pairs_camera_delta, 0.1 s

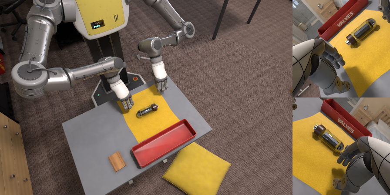R -105 23 993, 5 54 84, 55 69 -47, 39, tips 14 24 134, 25 78 135, 7 80 135, -11 80 131. L 66 -67 1041, 4 54 84, -35 -78 52, 42, tips 14 -22 134, 25 -80 135, 6 -80 135, -11 -80 131. Base. Camera 891, -4 -54 -84

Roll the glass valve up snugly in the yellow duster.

R: position x=-23 y=+3 z=+21 rotation rx=-0.1 ry=-1.7 rz=-1.8 grip=+2 thumb thumb_x=+0 thumb_y=-1 thumb_z=+0 index index_x=+0 index_y=+1 index_z=+0 middle middle_x=+0 middle_y=+0 middle_z=+0 | L: position x=-21 y=+12 z=+18 rotation rx=+0.1 ry=+0.0 rz=+0.0 grip=-1 thumb thumb_x=+0 thumb_y=+0 thumb_z=+0 index index_x=+0 index_y=+1 index_z=+0 middle middle_x=+0 middle_y=+0 middle_z=+1 ring ring_x=+0 ring_y=+0 ring_z=+0 | base forward=+0 left=+0 turn_left=+0.0
